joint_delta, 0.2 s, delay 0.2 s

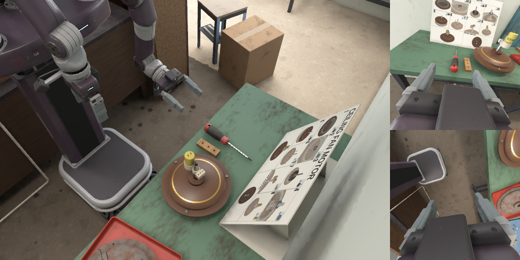R joints -16 11 38 106 0 26 -68, 366 -98 241, -1 0 -100, 100 -10 -1, 94. L joints 4 49 85 56 -6 -84 -1, 475 198 95, 96 -3 -26, -3 -100 0, 89. Torso joints 855. Base. Camera 938 -342 865, -38 47 -80, 78 63 0

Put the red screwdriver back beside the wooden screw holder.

R500498503498500500500500 L501372522639511512500505 B500500500
